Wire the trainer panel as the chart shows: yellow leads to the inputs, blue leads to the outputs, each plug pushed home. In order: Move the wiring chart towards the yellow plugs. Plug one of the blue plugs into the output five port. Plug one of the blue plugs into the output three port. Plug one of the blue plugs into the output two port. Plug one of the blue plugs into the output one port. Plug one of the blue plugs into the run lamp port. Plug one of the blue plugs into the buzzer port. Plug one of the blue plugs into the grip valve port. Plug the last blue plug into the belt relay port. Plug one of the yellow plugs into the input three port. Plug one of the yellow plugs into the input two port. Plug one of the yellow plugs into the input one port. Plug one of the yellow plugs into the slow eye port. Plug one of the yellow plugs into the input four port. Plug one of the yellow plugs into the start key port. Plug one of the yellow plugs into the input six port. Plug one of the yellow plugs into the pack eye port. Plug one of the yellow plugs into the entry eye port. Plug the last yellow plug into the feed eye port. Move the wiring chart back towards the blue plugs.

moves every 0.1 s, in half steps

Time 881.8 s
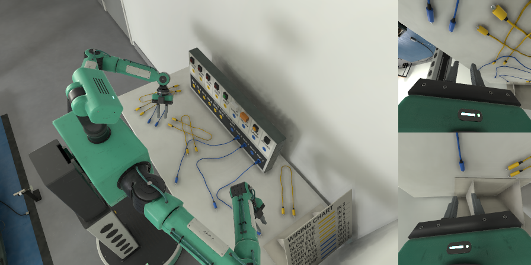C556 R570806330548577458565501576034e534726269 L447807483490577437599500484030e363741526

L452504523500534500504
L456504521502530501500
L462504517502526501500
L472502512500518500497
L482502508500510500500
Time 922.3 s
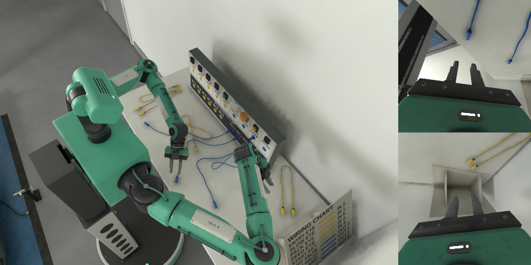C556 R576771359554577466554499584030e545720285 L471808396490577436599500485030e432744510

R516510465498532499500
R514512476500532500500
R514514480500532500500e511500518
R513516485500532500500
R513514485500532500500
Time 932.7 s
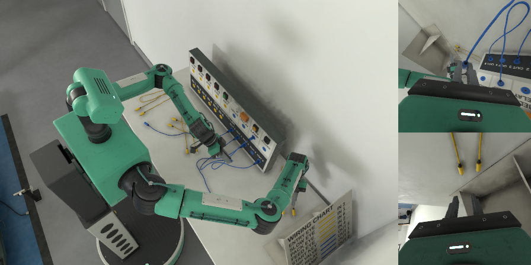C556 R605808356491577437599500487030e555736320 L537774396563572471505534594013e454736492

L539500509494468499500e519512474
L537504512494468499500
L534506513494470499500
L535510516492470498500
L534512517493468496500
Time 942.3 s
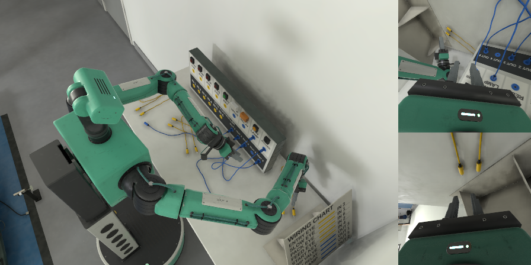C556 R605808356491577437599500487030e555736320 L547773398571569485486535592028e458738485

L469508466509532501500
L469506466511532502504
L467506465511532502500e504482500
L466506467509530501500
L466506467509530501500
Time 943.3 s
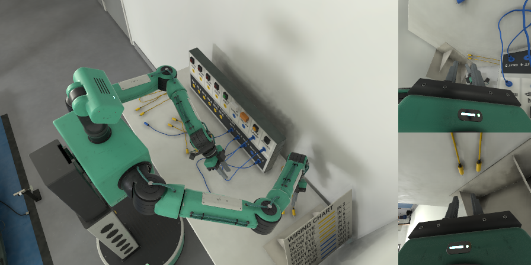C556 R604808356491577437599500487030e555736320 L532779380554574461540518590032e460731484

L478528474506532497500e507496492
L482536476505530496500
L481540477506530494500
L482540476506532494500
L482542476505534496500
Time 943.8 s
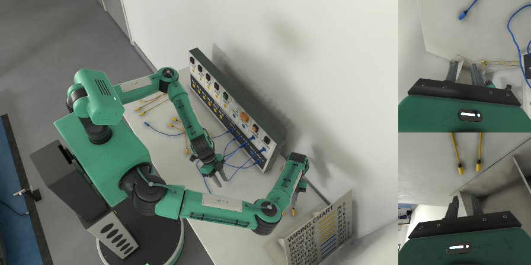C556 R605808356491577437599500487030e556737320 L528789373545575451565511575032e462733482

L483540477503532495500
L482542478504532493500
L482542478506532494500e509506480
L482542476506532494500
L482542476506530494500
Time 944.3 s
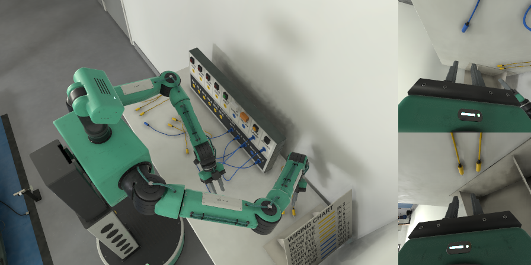C556 R605808356491577437599500487030e556736320 L524800367532575443585504553032e464735477

L481538480505528496500
L486530485502524497500
L490520490502518497500
L492512493501510498500
L493504496501504498500
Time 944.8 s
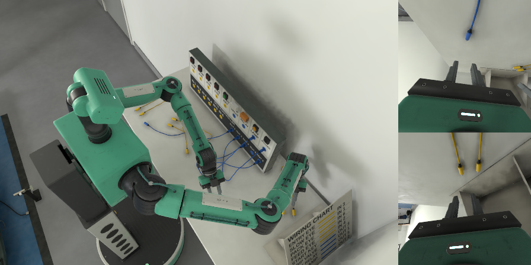C556 R605808356491577437599500487030e555736320 L521808363523576439593500536032e465740474

hold
hold
hold
L497506501500502500500
L497516501502502501503
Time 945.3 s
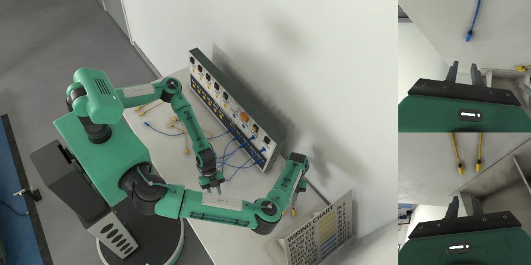C556 R605808356491577437599500487030e556736320 L521809363523576439594500535033e465740474

L497532501502504501500e501520491
L495544501500506500494
L495552501500506500500
L496554502500506500500
L497554501500506500500e495538485
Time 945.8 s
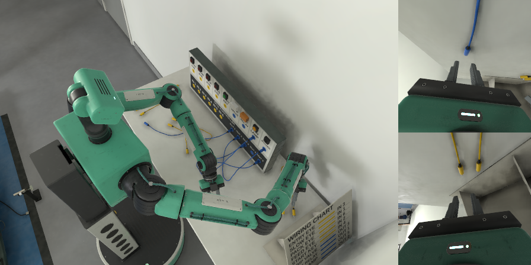C556 R605808356491577437599500487030e556736320 L521822363519577439595501530029e464749471

L497550501
L497534501
L497522501
hold
hold
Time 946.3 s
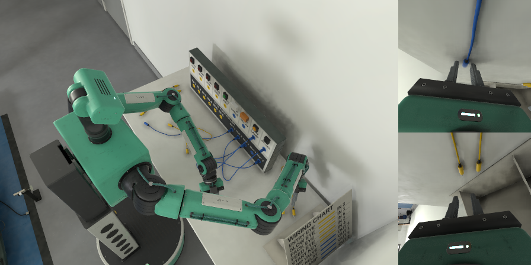C556 R605808356491577437599500487030e556736320 L521829363518577438596500529029e463754469

L497498501
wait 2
L497500501
L496502502
hold
L497500501
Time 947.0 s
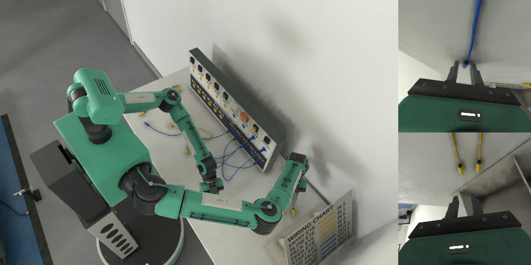C556 R605808356491577437599500487030e556736320 L521830363519577438596500529029e462754469

L497502498
hold
L497502501
L497502501
hold
L497498501
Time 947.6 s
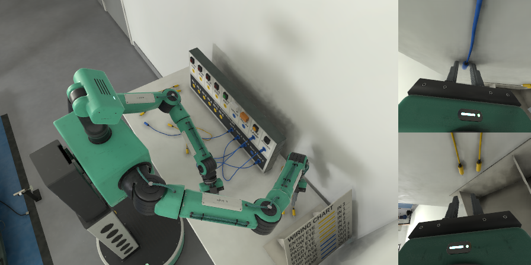C556 R605808356491577437599500487030e556736320 L521831363519577438596500529029e462755469

hold
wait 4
L496498500500500500494
hold
hold
hold
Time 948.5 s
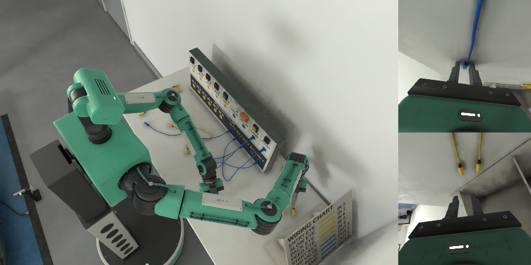C556 R605808356491577437599500487030e556736320 L521831363518577438596500529023e462755469

L497496501500500500477
hold
hold
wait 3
L497490498
L497480498
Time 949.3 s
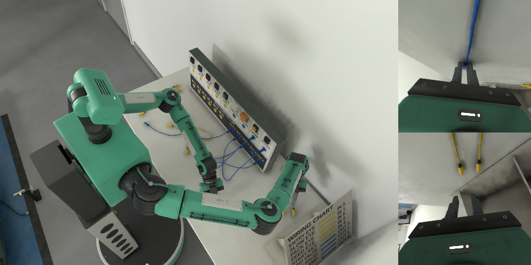C556 R605808356491577437599500487030e556736320 L521830363518577438596501529013e462755469

L497466501
L498454503
L498442508500496500500
L496438514500490500500e506450522
L495440525500482500500
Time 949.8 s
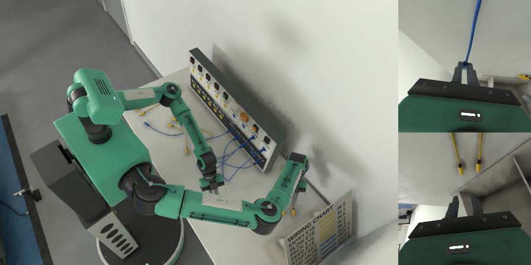C556 R605808356491577437599500487030e556736320 L521818365521577439595501533013e463746473

L494448534500478500500
L495456541500472500500
L493462544500470500500
L495464545501468498500
L494466547500466500500
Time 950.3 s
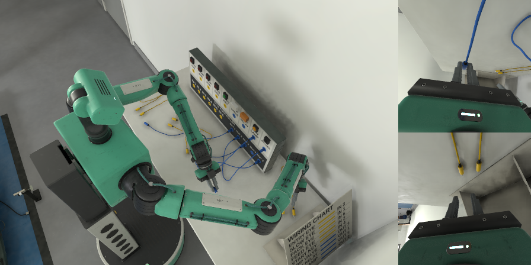C556 R605808356491577437599500487030e556736320 L520807375535577447583500555013e460737484

L495464548500466500500
L494466547500468500500
L494464547501468498500
L494466547501468498500
L496468551500466500500
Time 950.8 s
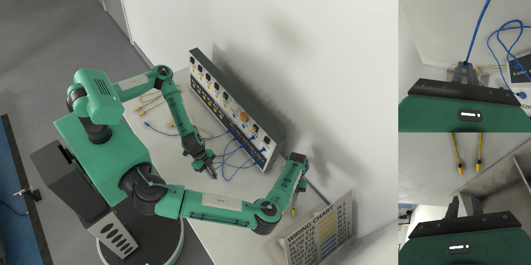C556 R605808356491577437599500487030e556736320 L519798388550577460563500578013e453738493

L498470552500466500500e480496523
L499474555500468500500
L503476559500468500500
L504482560500468500500
L506484561500466500500
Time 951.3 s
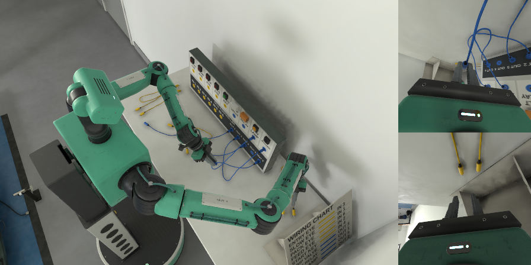C556 R604808356491577437599500487030e555736320 L520791403559577476537500593013e447738499

L506484561501466498500
L505486563503468499500e486494517
L505486563502468501500
L506484566500466500500
L504484565500466500500
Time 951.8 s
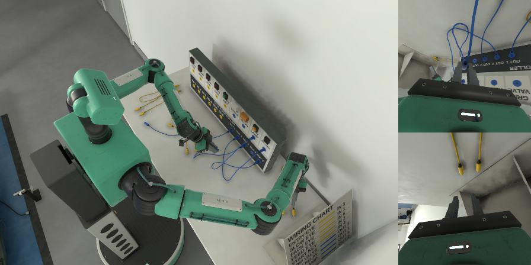C556 R605808356491577437599500487030e556737320 L522788420564577496507500600013e442737504

L502484564500468500500
L504484565500468500500e489490512
L504484565501468498500
L503486562501468498500
L502484564500466500500
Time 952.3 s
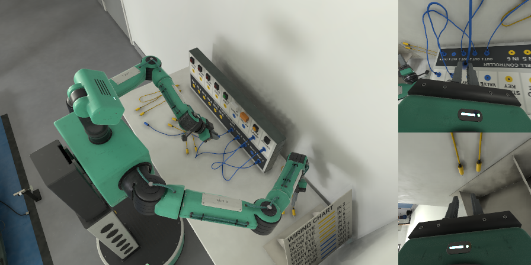C556 R605808356491577437599500487030e556737320 L524784437563577515477500597013e439736507

L502484564500466500500
L503486562500468500500
L510492559500472500500e496492502
L518498557502476501500
L529508554502482501500
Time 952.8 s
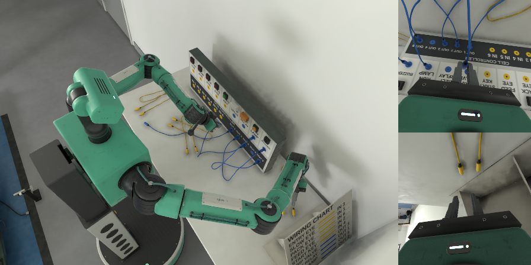C556 R605808356491577437599500487030e555736320 L527782453556577531452500588013e437734508

L537518549500488500500
L540518539501494498500
L536514530501498498500e508504493
L526508519
L516502512
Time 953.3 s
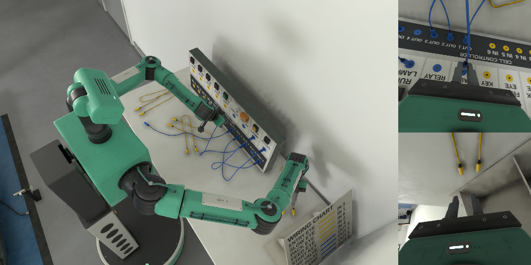C556 R605808356491577437599500487030e555736320 L537786463554577535447499585013e439736507

hold
hold
hold
hold
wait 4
L499498502
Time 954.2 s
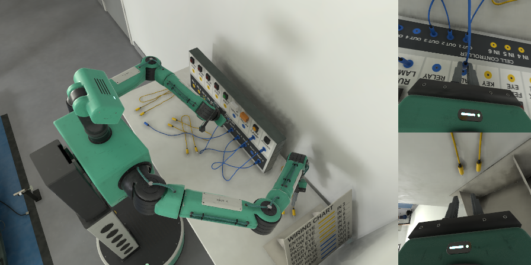C556 R605808356491577437599500487030e555736320 L538787464554577535447499585013e439736507

L502498504
L503496506
L505496507
L504498509
L505498507
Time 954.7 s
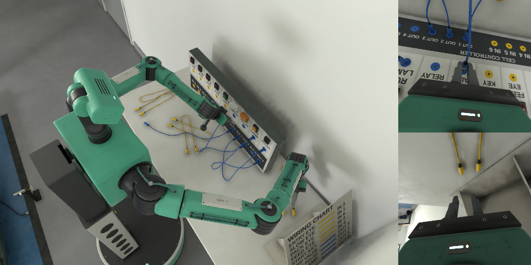C556 R605808356491577437599500487030e555736320 L540787465554577534447499585013e439736507

L504498505
L505498503
L506498506
L506498506
L504498505
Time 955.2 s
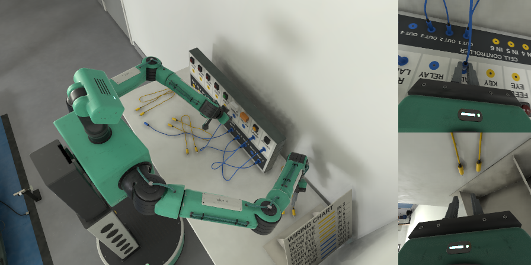C556 R605808356491577437599500487030e555736320 L542787467554577535447499585013e439736506

L502498504
L501496503
L501496503
L501498503
L501498503
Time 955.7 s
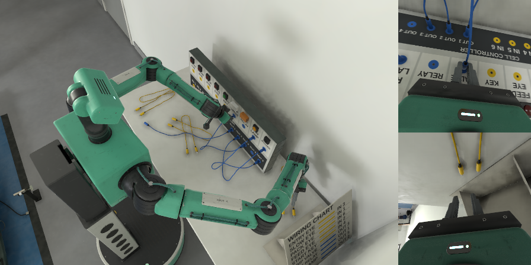C556 R605808356491577437599500487030e555736320 L543787468554577535447499585013e440736506

L502498501
L502498501
L502498501
L503498502
L505498503
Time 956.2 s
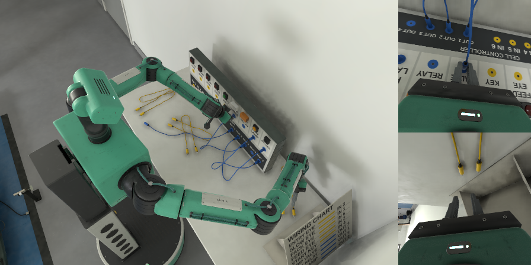C556 R604808356491577437599500487030e555736320 L544786468553577535447499585013e440736505

L505498503
L505498503
L507498504
L507498504
L509498505
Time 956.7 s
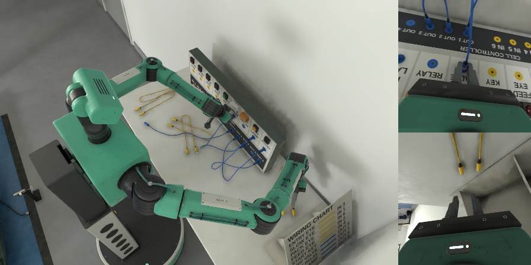C556 R604808356491577437599500487030e555736320 L544786468553577534447499584013e441736505

L509498505
L510498506
L509498505e504496498
L509498505
L509498505
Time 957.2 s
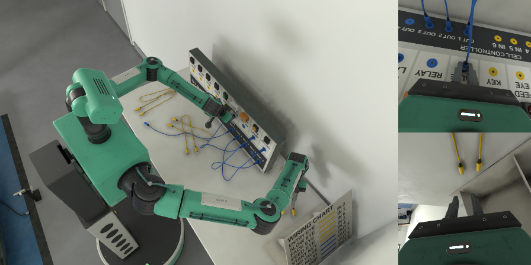C556 R604808356491577437599500487030e556736320 L545786469553578534446499584013e441736505

L510498506
L512498507
L499500502500500500500
L500500500499500497500
hold
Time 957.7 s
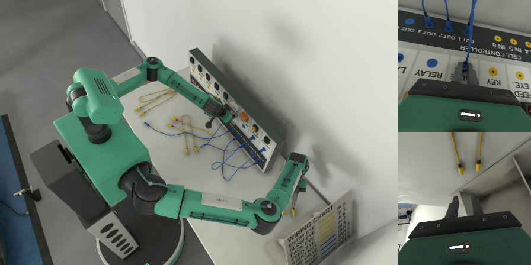C556 R605808356491577437599500487030e556736320 L545786469553578535446499584013e441736505

hold
hold
hold
L498498499502502497500
L497498498
hold
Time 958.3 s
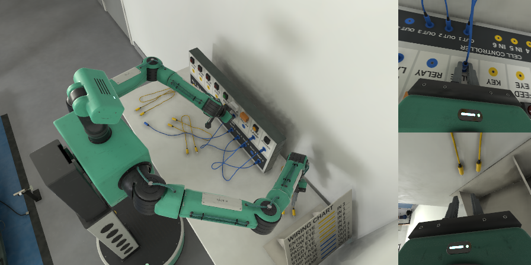C556 R605808356491577437599500487030e556736320 L545786469554577535447499585013e441736505

hold
hold
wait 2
L497498498498500499515
L497498498498500499514
L496498500500500500500
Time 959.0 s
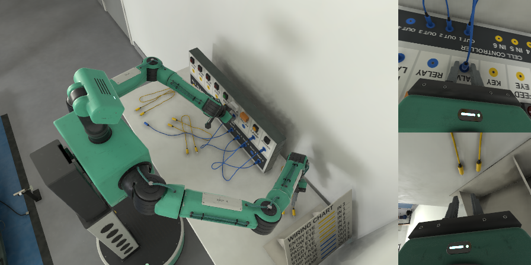C556 R605808356491577437599500487030e555736320 L545786468554577534447500585027e440736505

hold
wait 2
L494490499
L487482495
L476468489
L465456484500500500504
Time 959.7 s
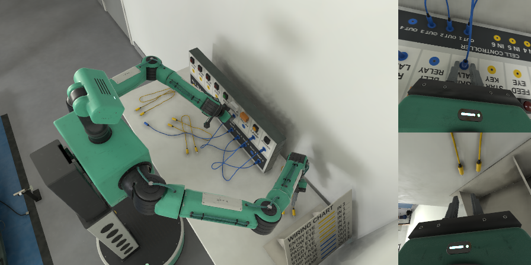C556 R605808356491577437599500487030e555736320 L543783467554577534447500585027e440735506

L451450481e487474515
L438448480
L427452479
L423456481
L427466483e476482518
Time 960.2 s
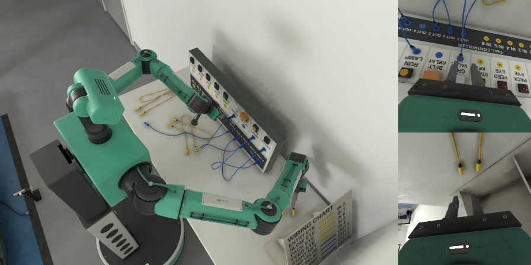C556 R604808356491577437599500487030e556736320 L527771462554576534447500585031e434729512

L439472486
L457478491
L473486494
L485494498
hold
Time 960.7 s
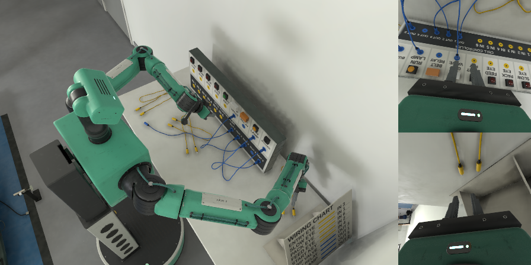C556 R605808356491577437599500487030e555737320 L517766459554577534447500585031e430726514

hold
hold
L498498499
L501498498501502498500
L505498499502506497500
L512496495502510492500
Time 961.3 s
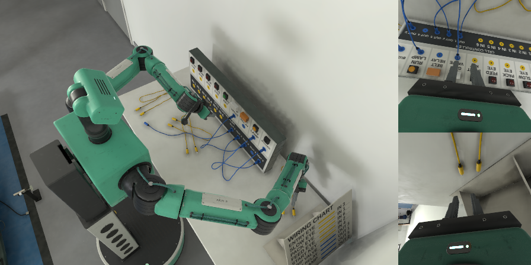C556 R605808356491577437599500487030e556737320 L518766459556576534448499586031e430726514

L517494494503514488500e494500503
L524492491504518486500
L528488488506524482500
L531488483507528481500e489504507
L531482479509532477500
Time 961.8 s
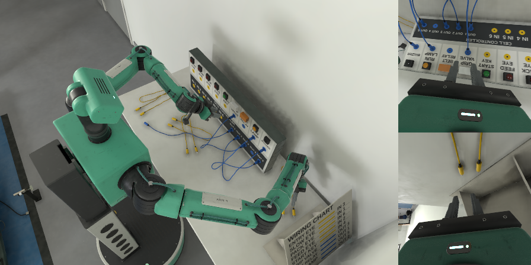C556 R604808356491577437599500487030e555736320 L525764456571566525465502594031e428727515

L532478472512536475500e485502510
L528476468514542471500
L525476461517546471500e483502509
L517476454522550469500
L509472445526554467500e480502511
